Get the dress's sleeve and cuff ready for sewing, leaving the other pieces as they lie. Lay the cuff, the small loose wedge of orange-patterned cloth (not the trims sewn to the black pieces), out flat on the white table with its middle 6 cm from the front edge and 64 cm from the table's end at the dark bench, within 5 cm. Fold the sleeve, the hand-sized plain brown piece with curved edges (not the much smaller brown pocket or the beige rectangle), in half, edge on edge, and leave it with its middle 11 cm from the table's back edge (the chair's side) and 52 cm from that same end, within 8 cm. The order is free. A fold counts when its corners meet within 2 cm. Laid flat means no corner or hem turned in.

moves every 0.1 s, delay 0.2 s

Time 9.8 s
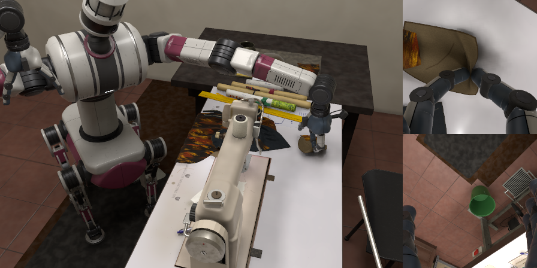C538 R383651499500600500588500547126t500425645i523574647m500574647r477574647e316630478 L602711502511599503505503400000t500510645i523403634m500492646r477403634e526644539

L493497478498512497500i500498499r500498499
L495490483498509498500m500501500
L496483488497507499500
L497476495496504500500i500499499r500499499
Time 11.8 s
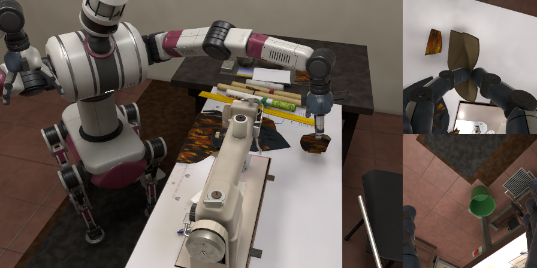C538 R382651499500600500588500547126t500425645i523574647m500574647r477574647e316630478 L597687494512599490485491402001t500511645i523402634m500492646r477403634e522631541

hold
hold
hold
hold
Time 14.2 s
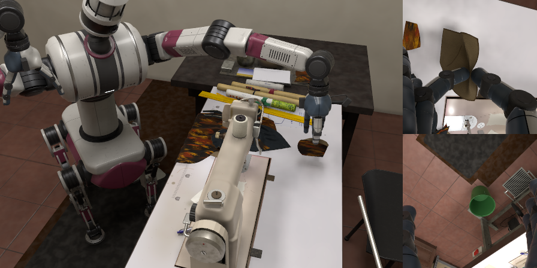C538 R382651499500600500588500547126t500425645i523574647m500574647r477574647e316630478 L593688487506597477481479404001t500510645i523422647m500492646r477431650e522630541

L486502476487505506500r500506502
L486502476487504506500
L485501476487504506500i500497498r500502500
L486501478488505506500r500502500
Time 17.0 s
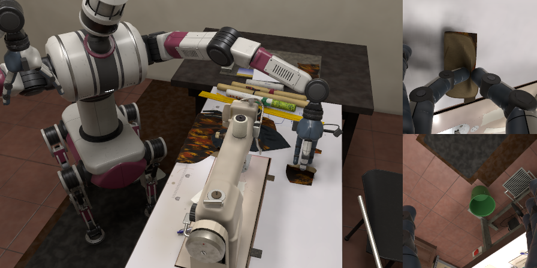C538 R382651499500600500588500547126t500425645i523574647m500574647r477574647e316630478 L585706478487590459474457414001t500511645i523428648m500492646r477458650e526636542

L499501495503503499500i500503501
L499502494503504499500i500503501r500503499
L499502493503505499500r500503499
L499502493503505499500i500502500r500503499
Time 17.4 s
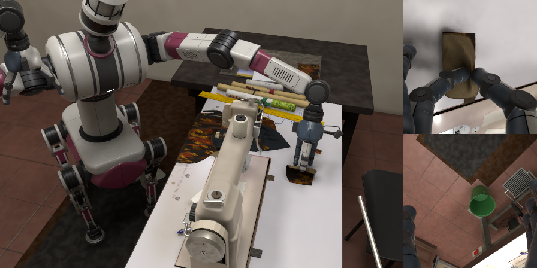C538 R382651499500600500588500547126t500425645i523574647m500574647r477574647e316630478 L585706476487592462471460413001t500511645i523432649m500492646r477462649e526638541

L498502493502504499500i500502500r500503499
L498502494502504499500r500503499
L498502494502504499500i500502500
Li500503500
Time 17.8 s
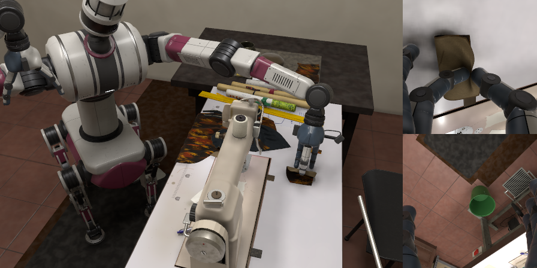C538 R383651499500600500588500547126t500425645i523574647m500574647r477574647e316630478 L584707473486593466464464414001t500511645i523435650m500492646r477465647e528646540

hold
L500499500500500500500i500503500
Li500503500
Li500504500
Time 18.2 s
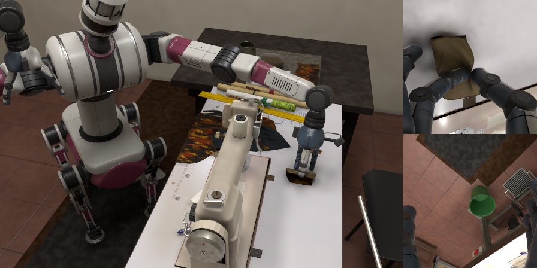C538 R382651499500600500588500547126t500425645i523574647m500574647r477574647e316630478 L584708472486594468462466414001t500511645i523438650m500492646r477466647e529651540

hold
Li500497498
Li500504500
hold
Li500506501
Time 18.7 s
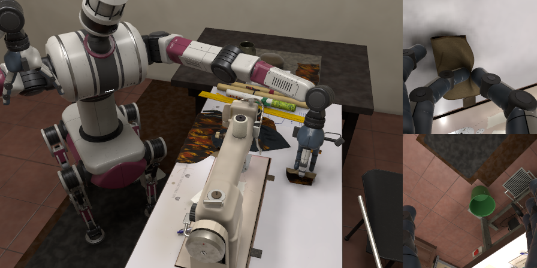C538 R382651499500600500588500547126t500425645i523574647m500574647r477574647e316630478 L584708472486594469462466414001t500511645i523442650m500492646r477466647e530651540

Li500505500
hold
Li500503500
Li500503500
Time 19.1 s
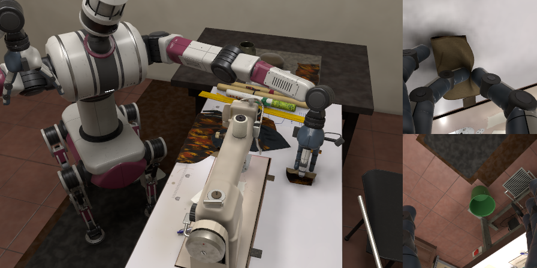C538 R382651499500600500588500547126t500425645i523574647m500574647r477574647e316630478 L584708472486594469462466414001t500511645i523449650m500492646r477466647e530651541

Li500503500
hold
Li500502499
Li500502499
Li500502499
Li500503499
Li500503499
Li500503499
Li500503499
Li500504499
hold
Li500503499
hold
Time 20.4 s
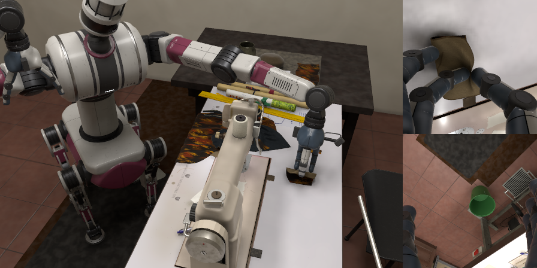C538 R382651499500600500588500547126t500425645i523574647m500574647r477574647e316630478 L584708472486594469462466414001t500511645i523460647m500492646r477466647e530651540

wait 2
L500503500
L500507500
L500509500
L500509500
L500508500
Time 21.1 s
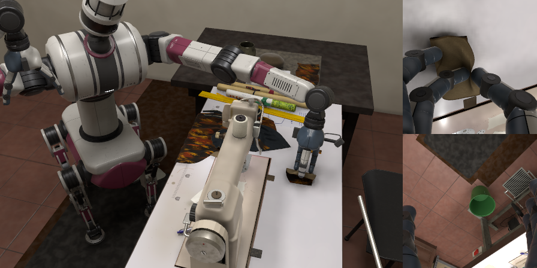C538 R382651499500600500588500547126t500425645i523574647m500574647r477574647e316630478 L584709472486594469462466414001t500511645i523461646m500492646r477466647e530652540

L500508500
L500507500
hold
hold
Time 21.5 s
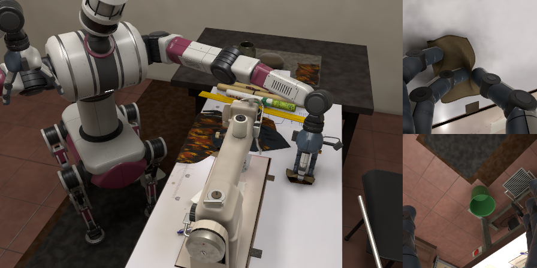C538 R382651499500600500588500547126t500425645i523574647m500574647r477574647e316630478 L584712472486594469462466414001t500511645i523462646m500492646r477469646e529652540

hold
Lt500506500m500497500
Lt500505499
L500503499t500505499
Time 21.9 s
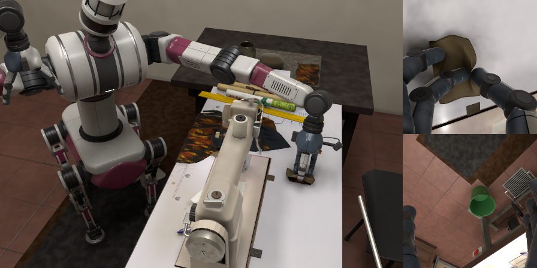C538 R382651499500600500588500547126t500425645i523574647m500574647r477574647e316630478 L584712473487594469462466414001t500511645i523463645m500492646r477469646e529652540

Lt500506500i500498501m500497500
Lt500508500m500497499r500499500
Lt500508501m500497500
Lt500508501m500496500
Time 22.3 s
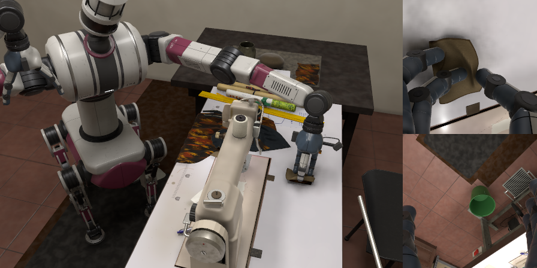C538 R382651499500600500588500547126t500425645i523574647m500574647r477574647e316630478 L584712472487594469462466414010t500517644i523463645m500489646r477468647e529652540

Lt500509500m500495500
Lt500509500m500495500
Lm500495500
Lm500494501
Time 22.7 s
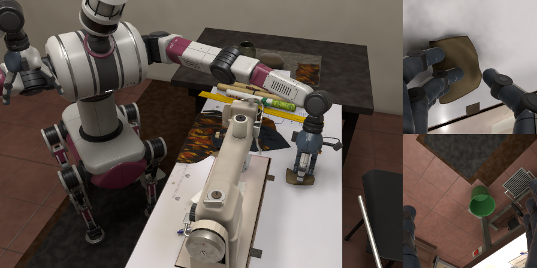C538 R382651499500600500588500547126t500425645i523574647m500574647r477574647e316630478 L584712472487594469462466414026t500527645i523463645m500484646r477468646e529652540

Lm500494501
L500502499m500494501
L500496499m500494500
L500489500m500495500
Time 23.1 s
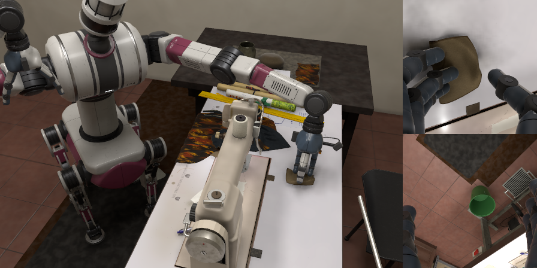C538 R382651499500600500588500547126t500425645i523574647m500574647r477574647e316630478 L584712472487594469462466414035t500531645i523463645m500478646r477468646e529652540

L498485501498500501500m500495500
L496487502497500502500m500494500
L494492503496500502500m500494500
L494498503495500502500m500494500
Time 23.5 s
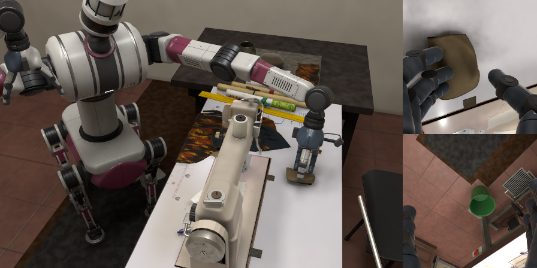C538 R382651499500600500588500547126t500425645i523574647m500574647r477574647e316630478 L583707473485593467462464415042t500531645i523461646m500472647r477468646e528647540

L494500503495500502500m500494500
L495503503496500502500
L497507502
L499510501
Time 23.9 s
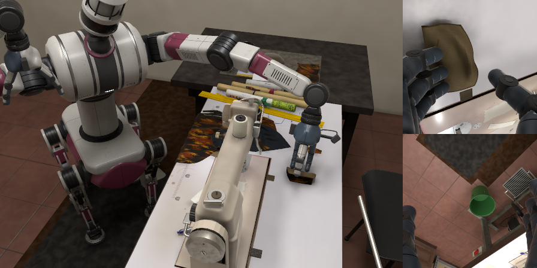C538 R382651499500600500588500547126t500425645i523574647m500574647r477574647e316630478 L581707474483590461463457417048t500531645i523461646m500466647r477468646e526640540

L499512500
L500512501e499506496
L500507500
hold
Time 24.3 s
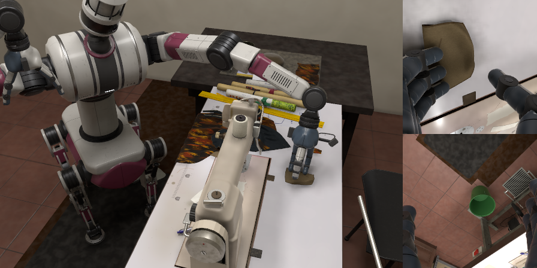C538 R382651499500600500588500547126t500425645i523574647m500574647r477574647e316630478 L580711474482590460463456418049t500531645i523462646m500464647r477468646e526640540

hold
hold
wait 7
L500496499
L500490500
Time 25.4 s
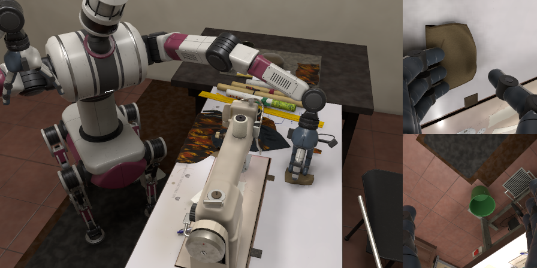C538 R382651499500600500588500547126t500425645i523574647m500574647r477574647e316630478 L580711474483590460463457418049t500531645i523463646m500465646r477468646e525640539

L501485500
L502484502
L507482505
L511479507i500499500
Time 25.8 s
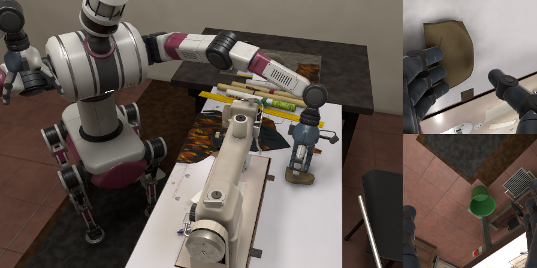C538 R382651499500600500588500547126t500425645i523574647m500574647r477574647e316630478 L580707474482590460463456418049t500531645i523462646m500464647r477468646e525639540

L512479508
L511484507
L507491504
hold
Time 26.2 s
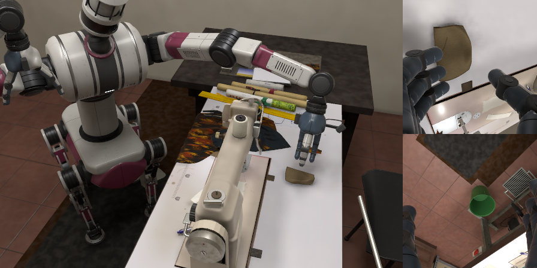C538 R382651499500600500588500547126t500425645i523574647m500574647r477574647e316630478 L585698477482590460463456418049t500531645i523461646m500464647r477468646e529639544

hold
hold
hold
hold
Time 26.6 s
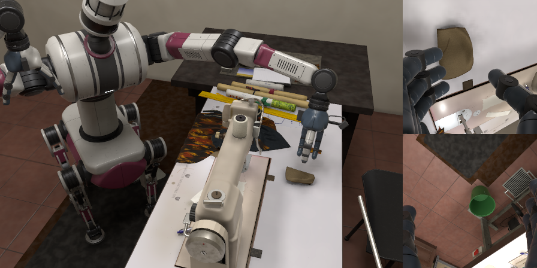C538 R382651499500600500588500547126t500425645i523574647m500574647r477574647e316630478 L586697478482590460464456418049t500531645i523461646m500464647r477468646e530639544

hold
L505501509503499498500t500496500i500473501m500504500r500471502
L512503519507498496500t500495500i500436483m500512500r500430483
L517503527510497494500m500512500
L520504531513496493500t500498500m500507500r500455480
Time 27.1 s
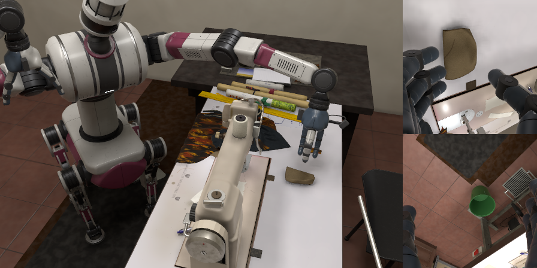C538 R383651499500600500588500547126t500425645i523574647m500574647r477574647e316630478 L587697480484591463463460416047t500530645i523449648m500465647r477455649e529639544

L521504533514496492500t500494499i500489491m500504499r500486490
L521505533514496492500t500498500i500497497m500503500r500495496
L521504532513496492500t500496499i500498498m500507498r500500499
L519505531512496492500t500500501m500501500r500499499
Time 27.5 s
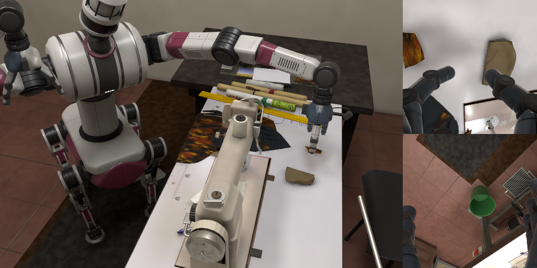C538 R382651499500600500588500547126t500425645i523574647m500574647r477574647e316630478 L597699494496598479465479409033t500525644i523400632m500475646r477399630e530638545

L515504525510497494500t500496500m500505499r500501501
L511502517508498496500t500501501i500496496m500498501r500499499
L507502510
L502501503502499499500
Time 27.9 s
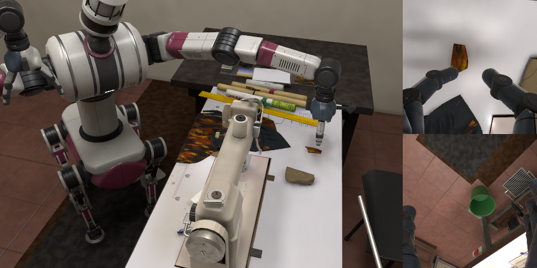C538 R382651499500600500588500547126t500425645i523574647m500574647r477574647e316630478 L605701506507600496469498405025t500523645i523401632m500480646r477398630e530639545

hold
hold
L498510501500503502500
L495520502501507504500
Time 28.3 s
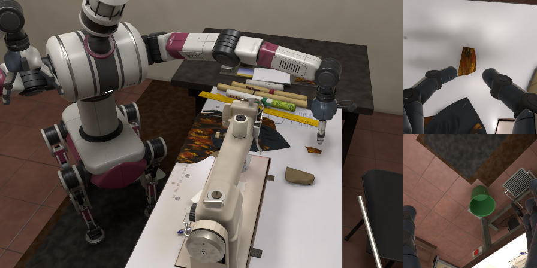C538 R382651499500600500588500547126t500425645i523574647m500574647r477574647e316630478 L605701507508600498469500405029t500524645i523401633m500477646r477398629e530639545

L494524502502508505500
L495522502502507505500
L497517502501505504500
L499512501
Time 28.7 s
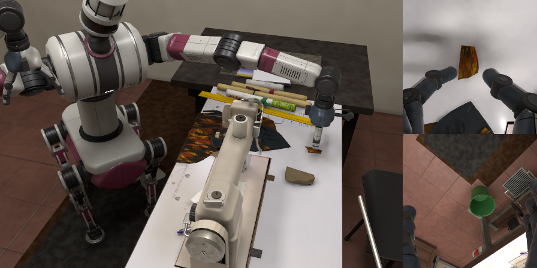C538 R382651499500600500588500547126t500425645i523574647m500574647r477574647e316630478 L603710508502600500460500408029t500524645i523401633m500477646r477398629e532644545

L499510500
L499509500
hold
L500502500
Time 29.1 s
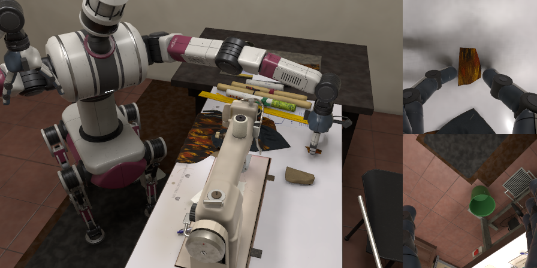C538 R382651499500600500588500547126t500425645i523574647m500574647r477574647e316630478 L603714508500600500458500409029t500524645i523401633m500477646r477398629e533646545

hold
hold
Lt500494500m500505500
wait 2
Lt500494500m500505500
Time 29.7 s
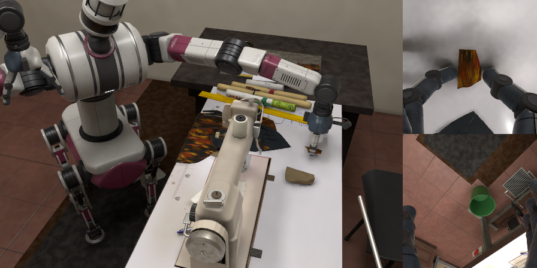C538 R382651499500600500588500547126t500425645i523574647m500574647r477574647e316630478 L603715508500600500458500409028t500524645i523401633m500478646r477398629e533647545

Lt500494500m500505500
hold
Lt500494500m500505500
Lm500505500
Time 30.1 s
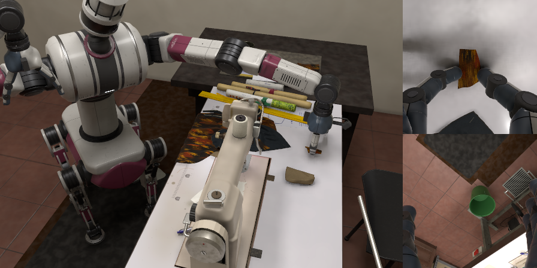C538 R382651499500600500588500547126t500425645i523574647m500574647r477574647e316630478 L603715508500600500458500409016t500517645i523401633m500484647r477398629e533647545

Lt500497499i500496497m500503499
Lt500494498i500499499m500508497r500503503
Lt500494498i500502502m500508497r500505504
Li500506505r500506505
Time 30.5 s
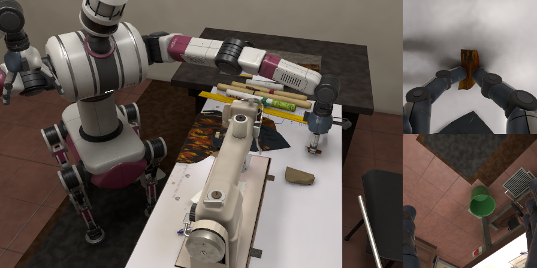C538 R382651499500600500588500547126t500425645i523574647m500574647r477574647e316630478 L603715508500600500458500409005t500512645i523400632m500489646r477398629e533647545

Li500506505r500506505
Li500506504r500506505
L500494500m500504499r500507505
L500482500t500497499i500501501m500503499r500507504
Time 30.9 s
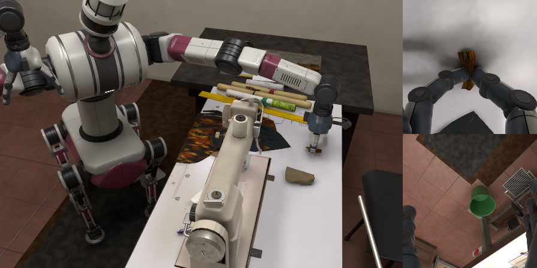C538 R382651499500600500588500547126t500425645i523574647m500574647r477574647e316630478 L603715508500600500458500409000t500510644i523404635m500492645r477403634e533647545

L500474500i500503502
L500474500t500498499m500502499
L500482500i500499499m500501500r500498499
L500491500t500499500i500498498r500496498
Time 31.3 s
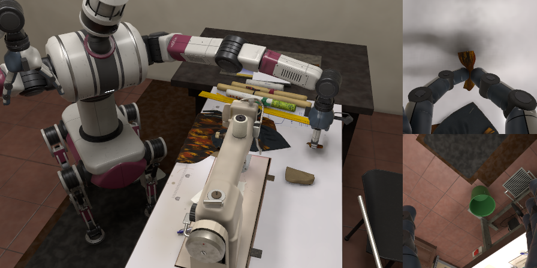C538 R382651499500600500588500547126t500425645i523574647m500574647r477574647e316630478 L603707508500600500458500409000t500510644i523408638m500492645r477412639e533643546

Li500496497r500495497
Li500497498m500501500r500496497
Li500497498r500496497
Li500497497m500500501r500496497
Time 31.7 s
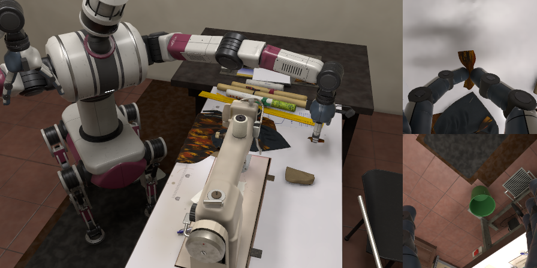C538 R382651499500600500588500547126t500425645i523574647m500574647r477574647e316630478 L603703508500600500458500409000t500510645i523408637m500492646r477408637e533643546

Li500497497r500496497
Li500496497r500496498e504496506
Lr500497498e506494510
Li500497498m500501499r500498498e506495510
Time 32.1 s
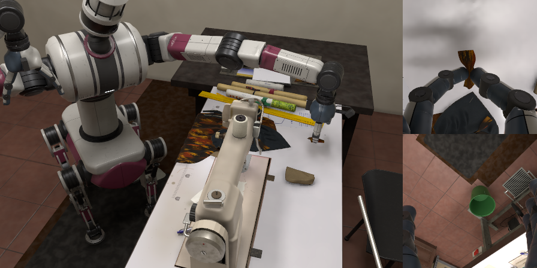C538 R382651499500600500588500547126t500425645i523574647m500574647r477574647e316630478 L603704508500600500458500409001t500509645i523404634m500491647r477403634e533642547

Lr500499499e506497509
Le506498509
Li500499499r500498499e507499510
Le507500509
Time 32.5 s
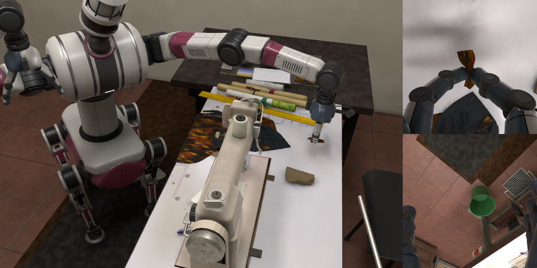C538 R382651499500600500588500547126t500425645i523574647m500574647r477574647e316630478 L603704508500600500458500409000t500509645i523400632m500491646r477401632e536641552

Le506501507
Le506502507
Lr500500499e507503509
Le508504509
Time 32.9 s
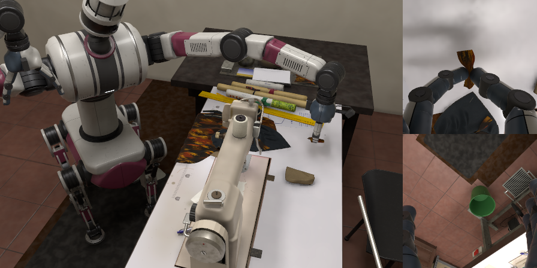C538 R382651499500600500588500547126t500425645i523574647m500574647r477574647e316630478 L603704508500600500458500409000t500509645i523400631m500491646r477399631e538641554

Le506504508
Le506505507
Le506506506
Le506507506
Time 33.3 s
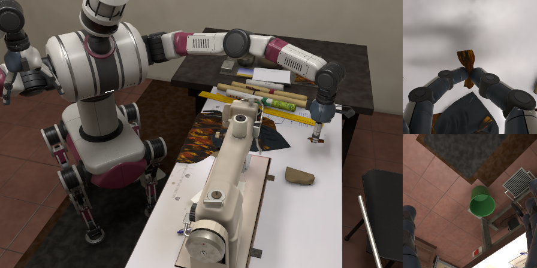C538 R382651499500600500588500547126t500425645i523574647m500574647r477574647e316630478 L603704508500600500458500409000t500509645i523400631m500491646r477402633e541642558

Le506508506
hold
Le505508504
Le505510504
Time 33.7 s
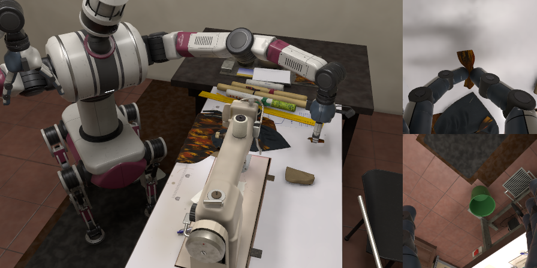C538 R383651499500600500588500547126t500425645i523574647m500574647r477574647e316630478 L603704508500600500458500409000t500509645i523400631m500491646r477403634e543645561

Le505511504
hold
L495498501e507505511
L484493505500502500500
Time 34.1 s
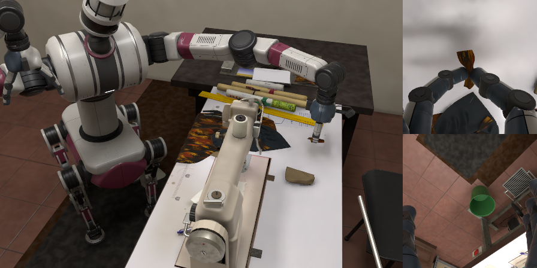C538 R383651499500600500588500547126t500425645i523574647m500574647r477574647e316630478 L603703509500600500458500409000t500509645i523400631m500491646r477403634e545649563

L473488511500503500500
L461484515500503500500e512490551
L453482517500503501500e509494549
L450482518500504501500
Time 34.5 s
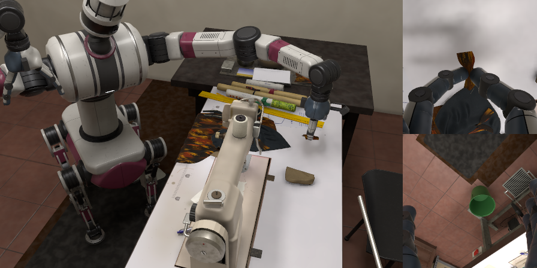C538 R382651499500600500588500547126t500425645i523574647m500574647r477574647e316630478 L595700512501600500456500410000t500509645i523400631m500491646r477403634e550646580

L449484518500505501500
L447487517501506502500
L447491517501507502500
L446495517501508502500
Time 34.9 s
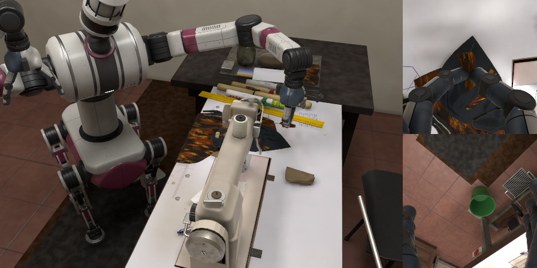C538 R382651499500600500588500547126t500425645i523574647m500574647r477574647e316630478 L577693518502600499451500413000t500509645i523400631m500491646r477403634e552645594

L445497516501508502500e500507517
L445498515501508502500e501510513
L446499515501508502500e500506509
L446499516501508502500e499500506
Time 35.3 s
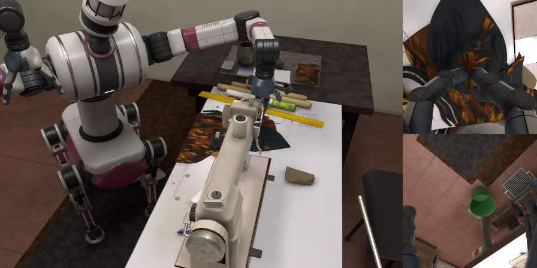C538 R382651499500600500588500547126t500425645i523574647m500574647r477574647e316630478 L554690526502600499442500419000t500509645i523400631m500491646r477403634e552646604

L445499516501508502500e499498503
L444500513501509503500
L445500507502510502500
L446499496502511502500
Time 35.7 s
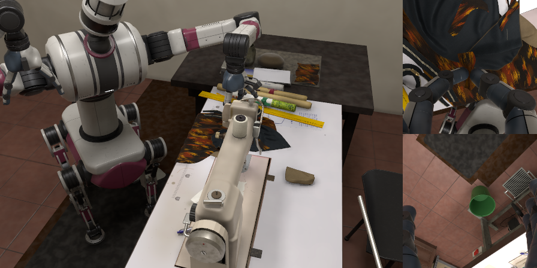C538 R382651499500600500588500547126t500425645i523574647m500574647r477574647e316630478 L532689533502600499433500426000t500509645i523400631m500491646r477403634e552647608

L449501484501513502500
L457503470501515502500e495483452
L464504459501517502500e492486444
L471505452501517502500e488489442
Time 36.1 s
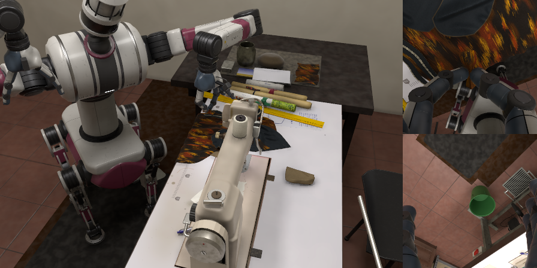C538 R382651499500600500588500547126t500425645i523574647m500574647r477574647e316630478 L507689530502600499420501440000t500509645i523400631m500491646r477403634e550639593

L476505449500515501500e485493444
L479506448500514501500e483497447
L482507447500514501500e481501449
L485508446500513501500
